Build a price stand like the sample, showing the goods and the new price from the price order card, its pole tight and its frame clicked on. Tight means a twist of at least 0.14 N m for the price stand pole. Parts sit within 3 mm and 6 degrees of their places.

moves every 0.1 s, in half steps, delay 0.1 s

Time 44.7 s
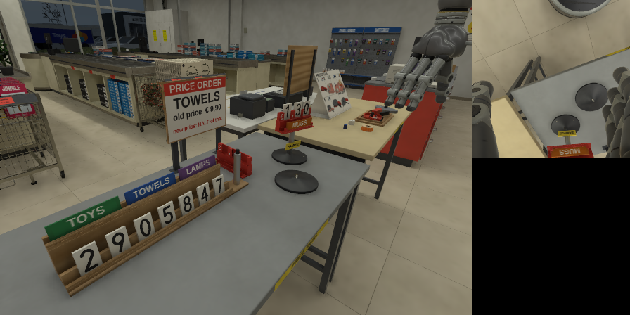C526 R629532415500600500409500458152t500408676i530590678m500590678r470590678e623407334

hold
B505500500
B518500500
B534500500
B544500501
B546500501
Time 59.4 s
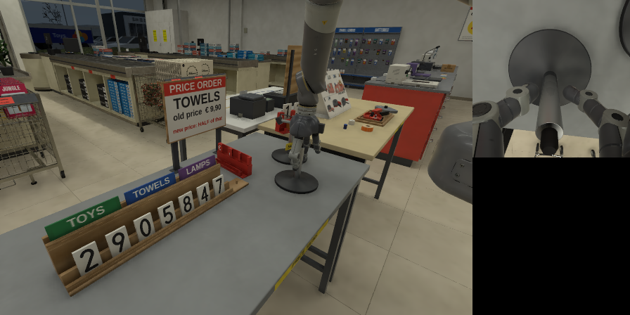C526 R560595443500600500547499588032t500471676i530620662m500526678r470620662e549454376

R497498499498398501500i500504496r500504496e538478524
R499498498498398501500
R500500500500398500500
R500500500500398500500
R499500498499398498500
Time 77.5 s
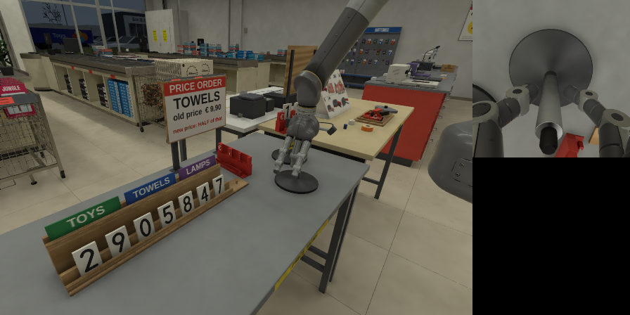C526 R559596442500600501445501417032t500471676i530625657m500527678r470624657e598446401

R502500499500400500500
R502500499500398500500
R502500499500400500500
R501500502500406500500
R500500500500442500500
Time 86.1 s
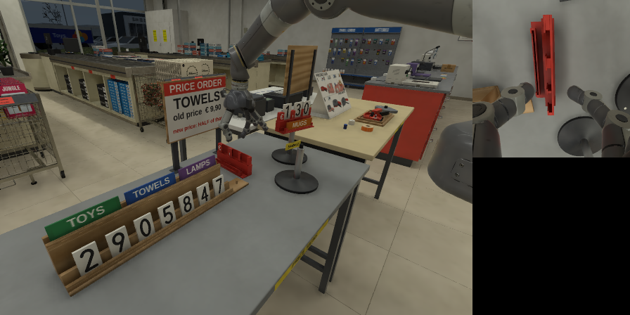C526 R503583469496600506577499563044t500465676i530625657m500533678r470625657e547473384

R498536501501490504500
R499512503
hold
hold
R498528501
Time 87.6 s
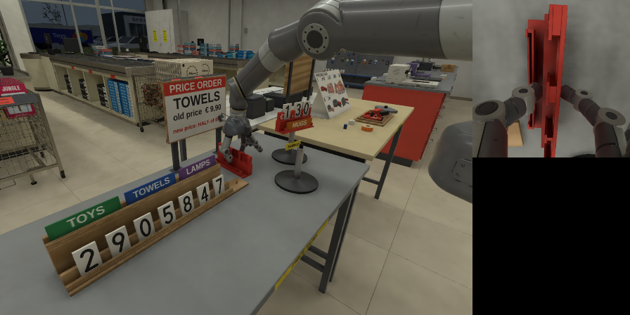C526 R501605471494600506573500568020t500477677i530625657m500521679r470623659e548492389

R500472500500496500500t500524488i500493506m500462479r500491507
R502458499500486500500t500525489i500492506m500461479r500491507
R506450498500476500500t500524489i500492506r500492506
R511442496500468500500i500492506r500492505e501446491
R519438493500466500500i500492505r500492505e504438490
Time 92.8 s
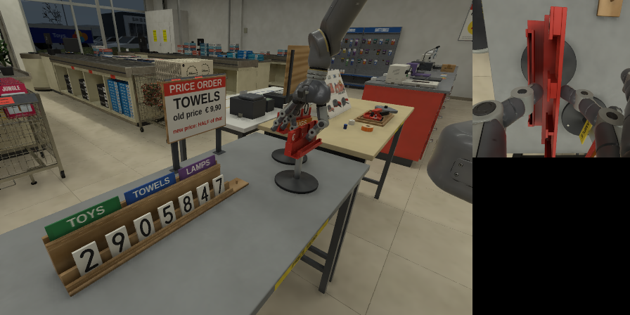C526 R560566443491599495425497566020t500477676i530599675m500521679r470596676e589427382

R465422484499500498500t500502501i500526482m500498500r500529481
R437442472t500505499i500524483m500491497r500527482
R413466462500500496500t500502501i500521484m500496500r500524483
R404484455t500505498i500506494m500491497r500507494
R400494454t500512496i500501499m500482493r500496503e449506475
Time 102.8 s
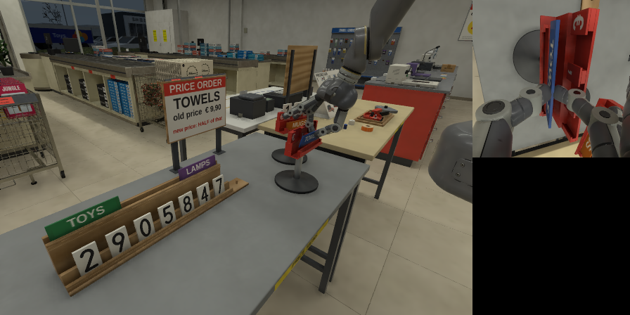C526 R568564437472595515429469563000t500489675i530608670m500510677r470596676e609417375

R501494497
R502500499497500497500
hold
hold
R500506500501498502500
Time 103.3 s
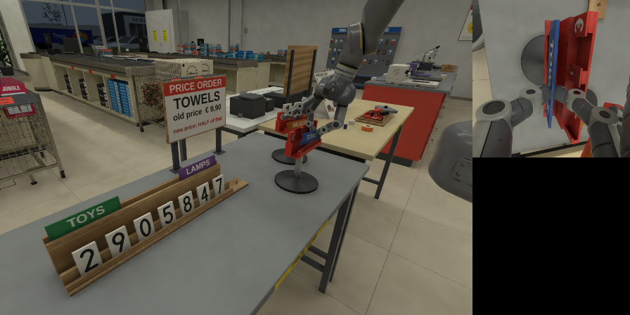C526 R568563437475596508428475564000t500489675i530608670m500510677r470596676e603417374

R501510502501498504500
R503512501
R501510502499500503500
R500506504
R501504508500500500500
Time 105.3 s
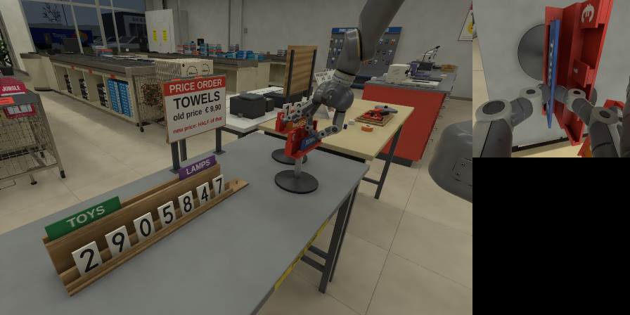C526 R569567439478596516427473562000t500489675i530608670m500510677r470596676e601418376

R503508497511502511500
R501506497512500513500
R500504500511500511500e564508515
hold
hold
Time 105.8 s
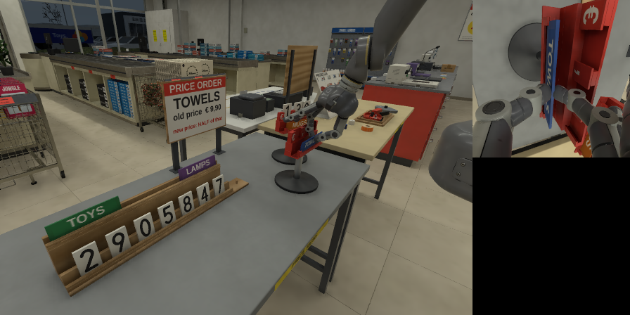C526 R569569439470592525430461560000t500489675i530608670m500511677r470596676e615419379

hold
hold
R500504500
R498506501t500506498m500486494
R500504500t500502499m500495498
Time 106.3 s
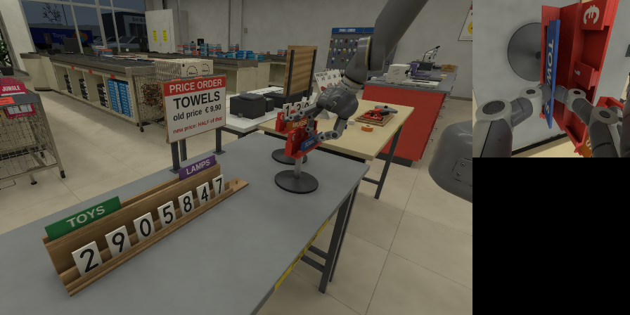C526 R569569439470592525430461560000t500489674i530608670m500511677r470596676e616420380

Rt500499500m500501500
R502502499t500498500m500502500
Rt500497500
R500500500
R500498500
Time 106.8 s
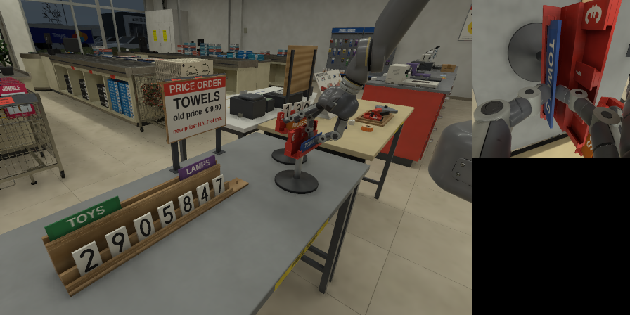C526 R569569439470592525430461560003t500487675i530608670m500513678r470596676e617420380

R500494500
R502488499m500500499
R505470496
R505448491t500497500i500501499m500504499r500502499
R495430483t500491501i500508494m500509501r500515492
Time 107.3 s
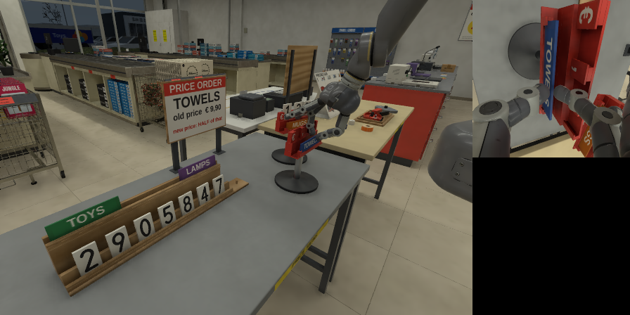C526 R570565438470592525430461560004t500485675i530608670m500513677r470596676e616418377

R475424476497500499500t500491501i500511492r500520487
R446444468497500497500i500511492r500519487
R420468463496500495500t500496500i500507495r500511492e452484457
R407488462496500495500t500498500i500505496e456496477
R403498462499500496500i500505495e454502488
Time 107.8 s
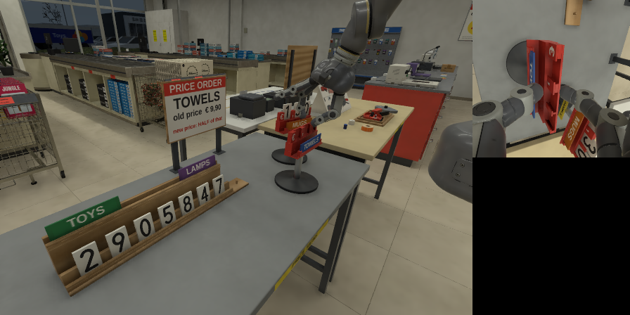C526 R559550431471593523430463560021t500477676i530617664m500522678r470614666e606409360

R403506462499500496500i500506495r500505496e452508498
R404512465497500497500i500505496r500505496e449512501
R404518465497500497500r500505496e437516499
R404522465497500497500i500504496r500505496
R406524465
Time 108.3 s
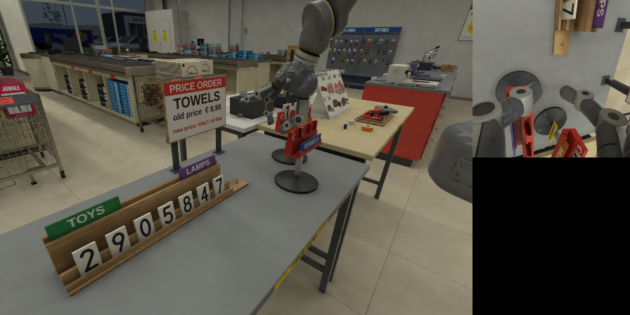C526 R530553420475595521428467561023t500476676i530622660m500522678r470622660e591411358

R406528465499500498500
R407532466499500496500i500504496r500502498
R407536466499500496500i500503497
R409540466499500496500
R410544469499500498500r500503497
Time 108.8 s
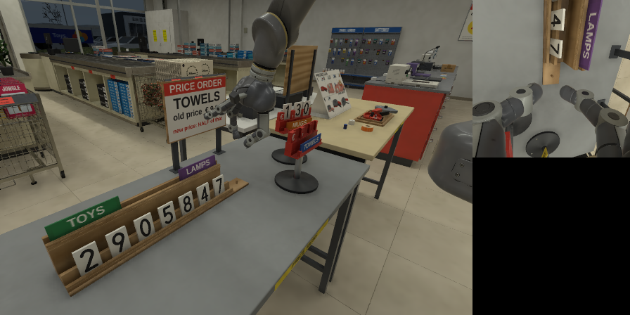C526 R504562411478596519427471562023t500476676i530621660m500522678r470623659e570419356

R415550472497500499500i500503497
R420558472497500499500
R430566476499500498500
R444572479499498498500i500503497
R465570488
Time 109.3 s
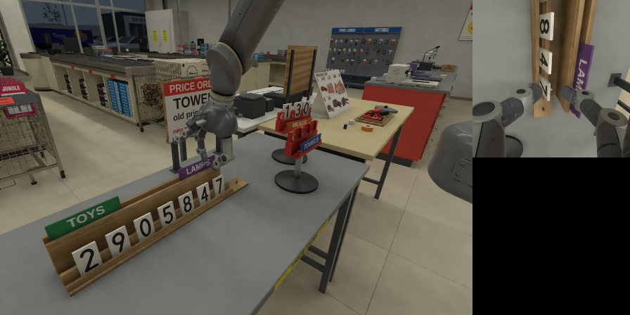C526 R482578403482597516426475563023t500476676i530619662m500522678r470622659e550435354

R486560497500500500500i500503497
R498536501i500503497
R502514499i500503497
hold
R503498501
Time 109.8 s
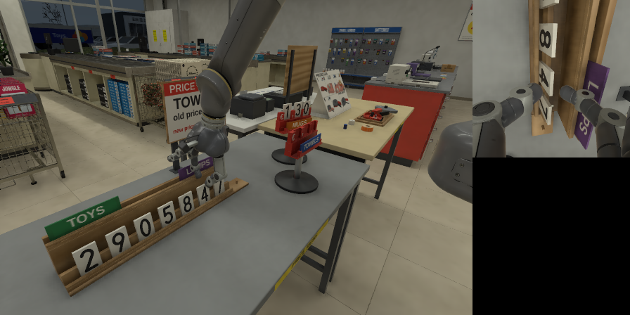C526 R479589402482597516426476563023t500476676i530616664m500522678r470622659e542445356

hold
Ri500506495
R500508500
R501530502498500501500
R501542504i500505496
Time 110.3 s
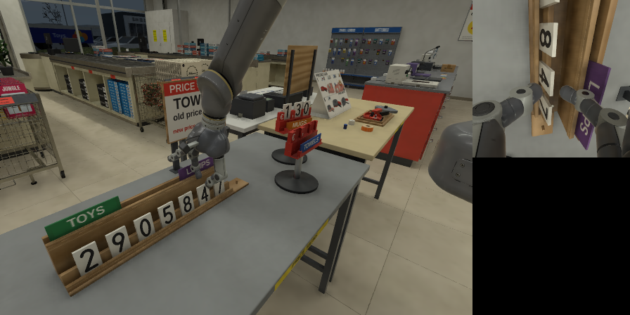C526 R479591402482597516426476563023t500476676i530618663m500522678r470622659e542445356

R503534501i500505496
R503516497t500504500i500506494m500495500r500502498
R505508496
Rt500504500m500495500
Rt500504500m500495500r500503497
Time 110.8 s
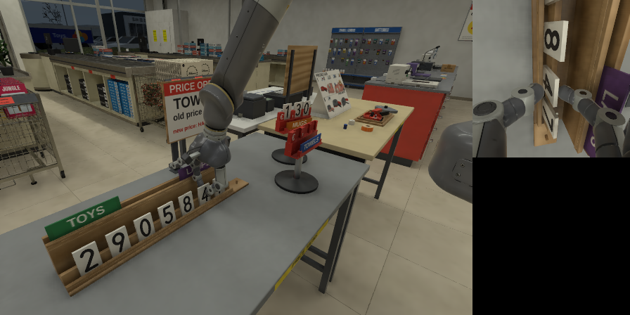C526 R480597402482597515426476563016t500479676i530620661m500518678r470622660e540450358

Rt500504500m500495500
Rt500504501m500495500
R500498500t500504501m500494500
R498498501t500504500m500494500
R500488500t500506500m500494500
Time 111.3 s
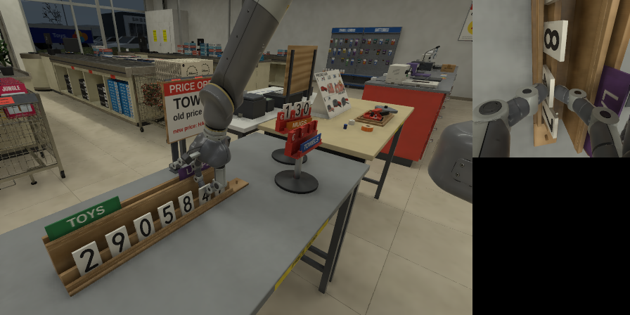C526 R480597402482597515426476563005t500483676i530619662m500512679r470621660e540450358

R500466500t500504498i500505496m500494497r500503497
R500438500t500508496i500501499m500488493r500499500
R502414499t500512494i500497503m500482490r500496504
R515406505i500493506r500493505
R542412518500500496500i500492506m500484493r500494504
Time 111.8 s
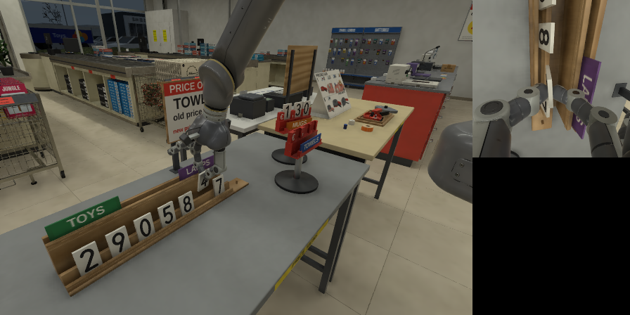C526 R480582402481597516426475563001t500485676i530618663m500509677r470617664e545441356

R568424529501500493500i500493505r500493505
R581434534501502493500i500495503r500492505
R586438537501502493500r500492505
R587442538501500491500
R589444540501500491500i500503498r500494503
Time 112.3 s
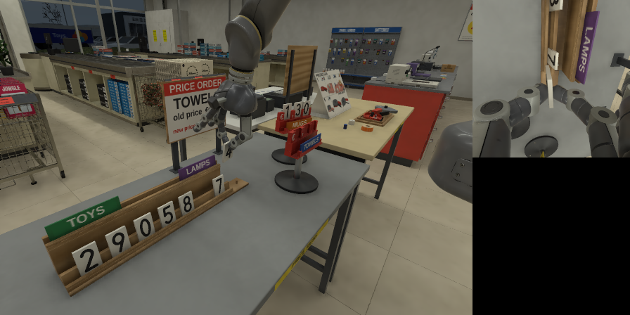C526 R497564409485597517426477563001t500485676i530605672m500509678r470606671e560425353

R591448539501502491500
R591448539503502490500r500495502
R591450539501500491500r500495502
R591454539501500493500r500495502
R594458542501500493500
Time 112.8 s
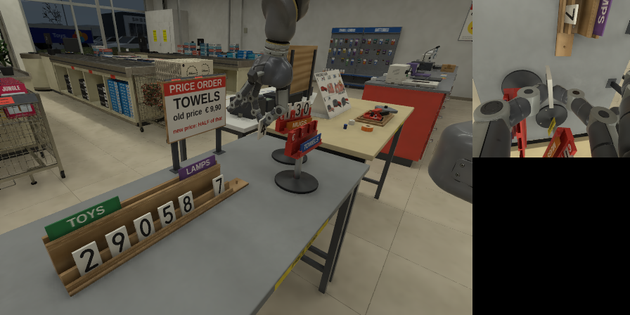C526 R524548421492598519424482563001t500485676i530604673m500509678r470598675e576414352

R594462540501502491500e537480490
R588472538501502491500
R573488531501500493500
R555508525502500495500
R534520514t500509497m500488495r500498501
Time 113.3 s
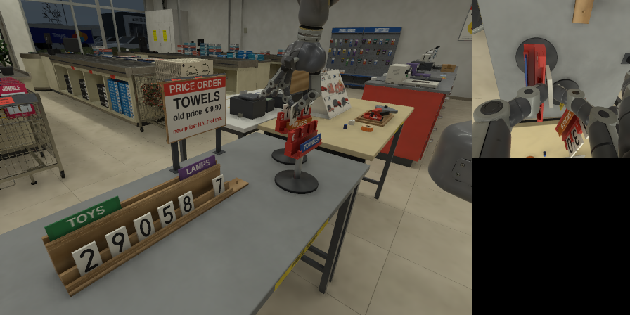C526 R548541430498598520424485563001t500485676i530604673m500509678r470596676e586409351

R516514507t500505498m500493497
Ri500504497r500501500
Ri500505497
Rr500502499
R498500501499506496500
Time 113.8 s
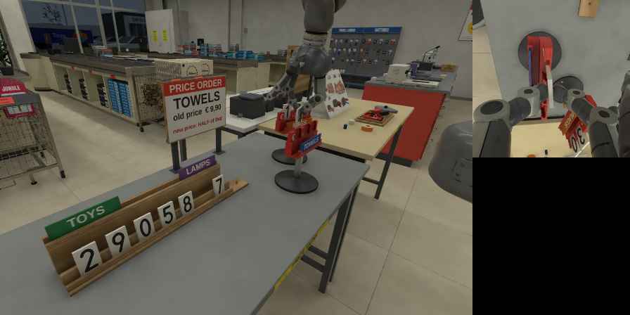C526 R551543432499598521423486563002t500485676i530604673m500510678r470596676e586410352

R498502501495518493500
R498504501493524494500
R498510501496516495500t500507497m500491496
R498512501t500508497m500489496
R498508501502500499500t500507497m500490496r500499501
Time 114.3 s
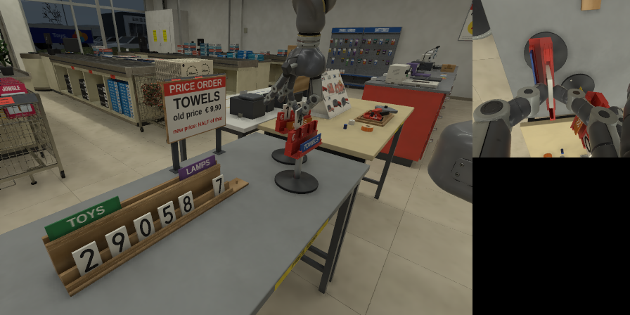C526 R551544432505598517432491573002t500485676i530609670m500510678r470596675e582412353

R496504501t500505498m500493497
R496502501r500499500
R496500500498500501500r500501499
R496500495495500504500i500501499m500492497
R499500498492500507500
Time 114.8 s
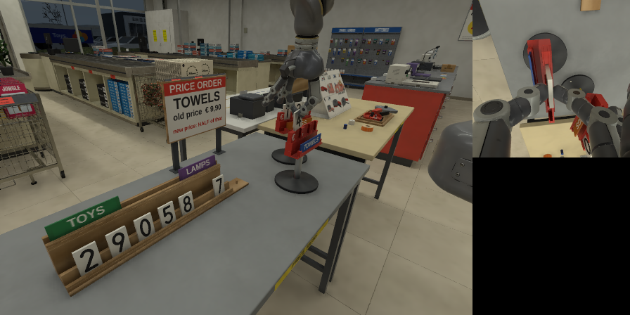C526 R549545432505598517432491573002t500485676i530609670m500510678r470596676e581413354

R507502506486500512500
R511508511483500516500
R511514511486500512500t500506497i500503498m500491496
R507518506492500507500t500504499i500502499m500494498
R503526501t500501500i500501500m500499500
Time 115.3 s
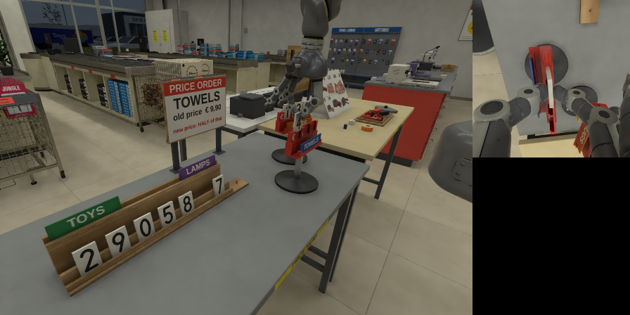C526 R551548433496600505433493574002t500485676i530605672m500510678r470597675e586414361

R502528499t500499500m500501500
R503522501
R503514501
R500506500
Ri500502499r500502499
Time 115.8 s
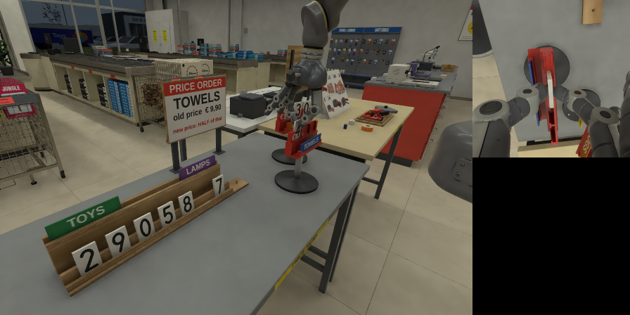C526 R551554433495600505433493574005t500484676i530605672m500512678r470597675e585416365

Rm500500499
hold
Rt500493500i500504497m500508500r500505497
R502498499t500489500i500510493m500513500r500514492
R502488499t500491500i500510493m500511501r500516490
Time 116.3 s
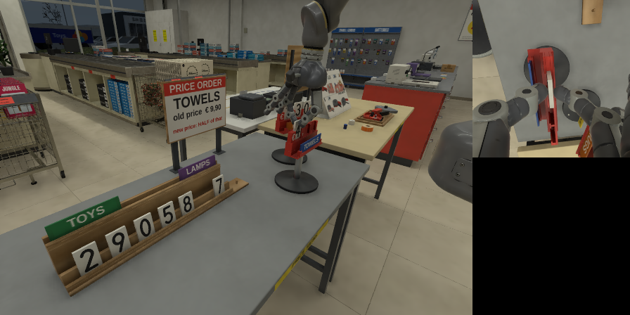C526 R551554433495600505433493574007t500483676i530607671m500513677r470599674e585416365

R500466500t500496500i500510492m500505500r500514491
R488452492i500507494r500511492
R460458471501498502500i500508493r500508494
R434474453r500507495
R421492443503498501500i500509492r500505496
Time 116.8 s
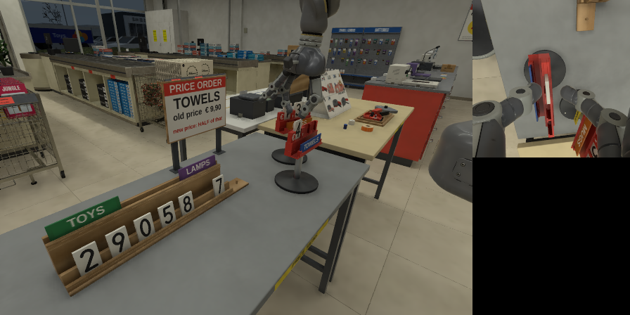C526 R546544429493600505432492573024t500475676i530618663m500523678r470620661e586413359

R416506441503498501500i500505496r500504497
R417514439503498503500i500505496
R418516440503496503500i500503497
R417518439i500501499
R416520441501498504500i500501499
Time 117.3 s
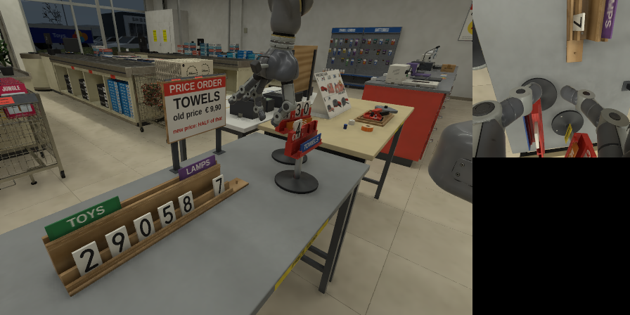C526 R523547413492599508431489571024t500475676i530623658m500523678r470625657e579413352

R417522443501498504500i500503497
R419522442503496503500i500503497
R418524440503496503500
R418526440503498503500e450522473
R419526442503498503500e449524471
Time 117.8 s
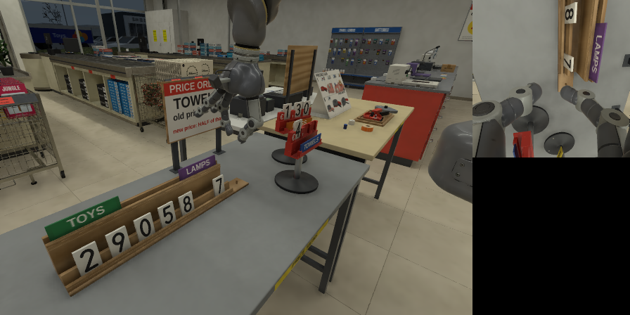C526 R499553397490599510430486570024t500475676i530623659m500523678r470625657e567417347

R419526442501496504500e452528472
R420528441501496504500e453530474
R421530443504498505500
R421530443504498505500
R420532441
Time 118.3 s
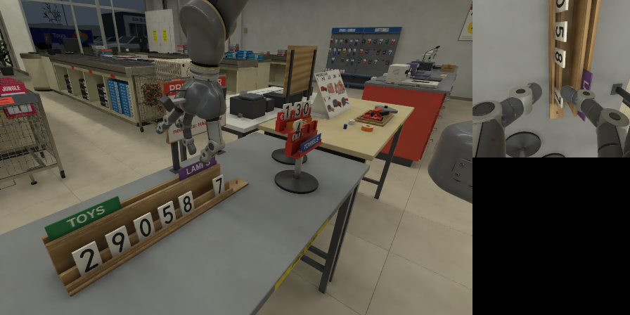C526 R477561381487598512428482567024t500475676i530623659m500523678r470625657e553426339

R421532443501496504500
R421534443504496505500
R421536443
R421540443501498504500
R424542444501496504500
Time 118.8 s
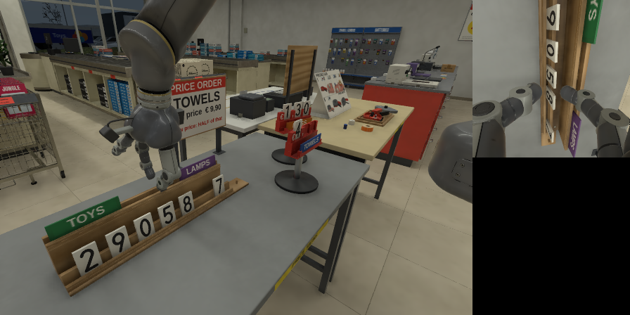C526 R457570367485598514427480566024t500475676i530623659m500523678r470625657e539439331

R427544447504496505500
R433548451
R446554461501498504500
R470556480501498504500
R490546496
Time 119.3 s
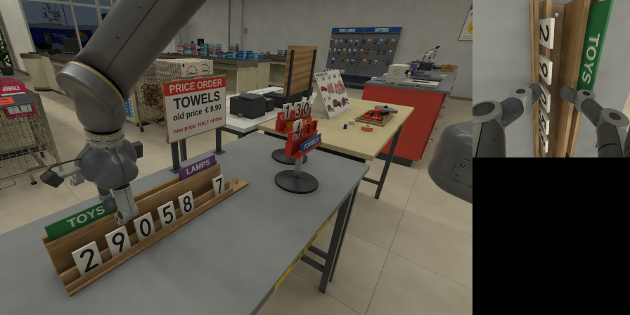C526 R437585352483597516426477563024t500475676i530623659m500523678r470625657e527457323

R498522501
hold
R503500501
hold
R501508502
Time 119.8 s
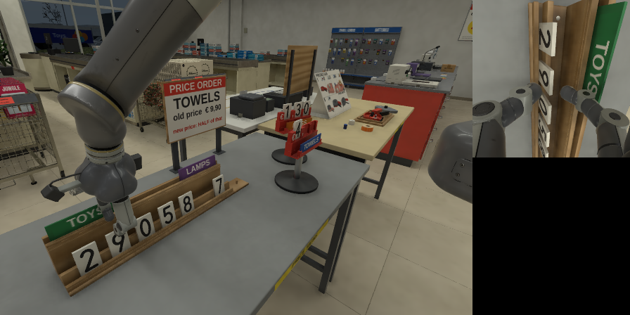C526 R436589352482597516426476563024t500475676i530623659m500523678r470625657e525462323

R500530500
R502544499
R502534499
R504516499t500505500i500502498m500494500
R504506499499500503500m500490500
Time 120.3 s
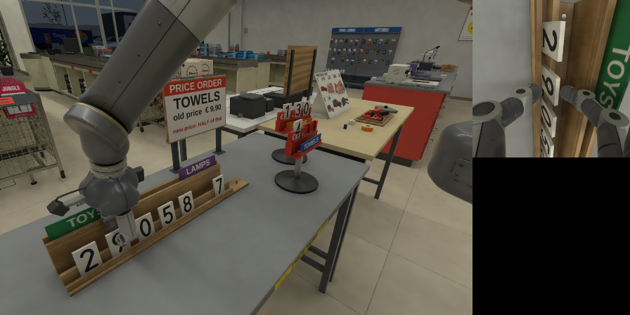C526 R437597352482597516426476563024t500475676i530623659m500523678r470625657e524467323

Rt500505500m500495500
Rt500505500m500495500
Rt500505500m500496500
Rt500505500
R500498500t500505500m500495500
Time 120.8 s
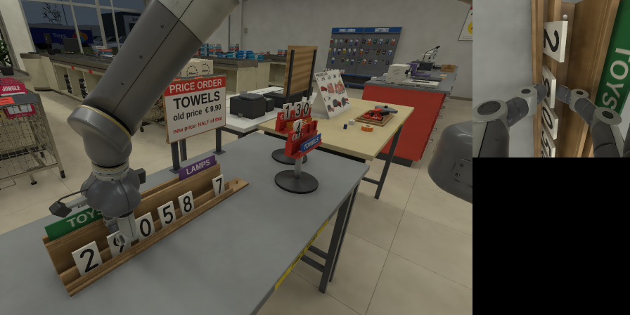C526 R437597352481597515426476563009t500482676i530622660m500514678r470625657e524467323

R500498500t500505500m500495500
R500490500t500502499m500497499
R502468499t500505497i500501499m500491496r500496504
R500442500t500509495i500497503m500485492r500493506
R500420500t500511495i500493506m500484492r500493506
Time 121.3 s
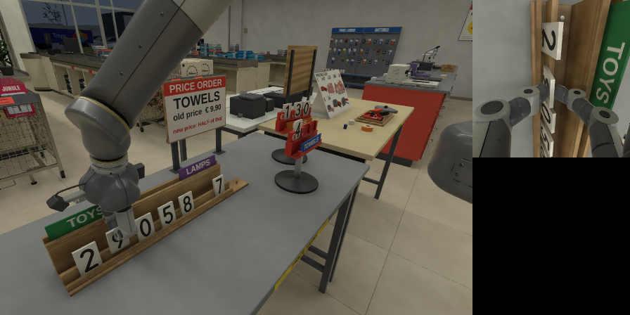C526 R437592352481597515426476563003t500485676i530621660m500511678r470623658e525464323

R509412507t500512496i500491507m500484493r500492506
R536420524501500497500i500492506r500492506
R556430542500500496500i500493505r500492506
R568438552500500496500t500511495i500495503r500492505
R572444555500500496500i500496503r500492505
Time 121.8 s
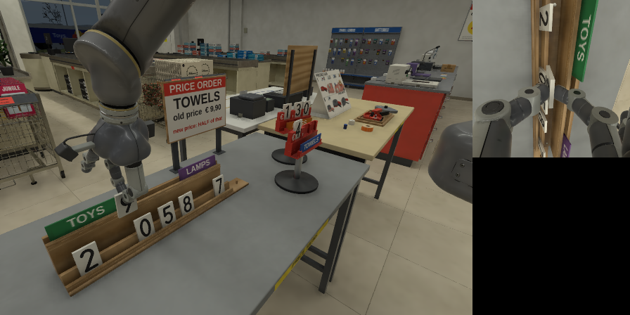C526 R445571358482597516426476563001t500486676i530610669m500511678r470612668e533447325

R574448554502500495500i500496503r500492505
R574450556502502495500i500496503r500492505
R575452558500502494500i500499500
R577452557500500494500
R577454557
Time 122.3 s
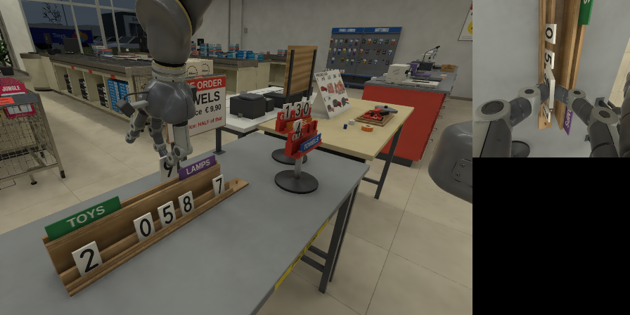C526 R466557373485597517426478563001t500486676i530604673m500511678r470600674e547430331

R577454557500500496500
R577456557502502495500
R576458560502502495500
R577458557500500494500
R580458559
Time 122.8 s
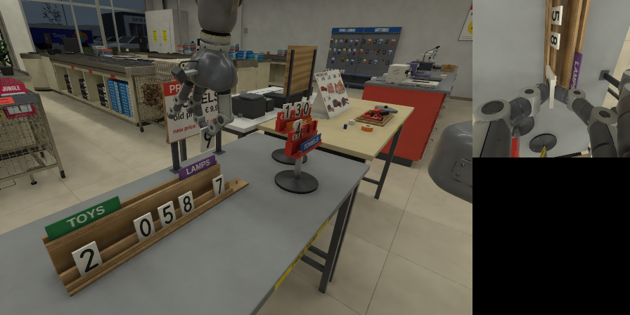C526 R487545389488598518425479563001t500486676i530601674m500511678r470600675e562418336

R580462559500500496500
R580464559502502495500e542478503
R578464559502502495500
R578466559500500496500
R581468562500500496500
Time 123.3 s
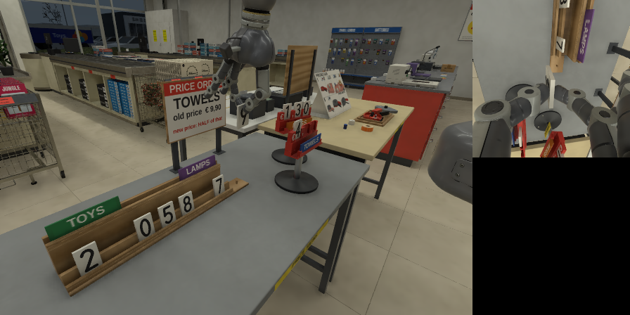C526 R507535403491598519425481563001t500486676i530601675m500511678r470600675e575411339

R583470561500502496500
R580472560500502496500
R580476559500500496500
R583480561502500495500
R586488563
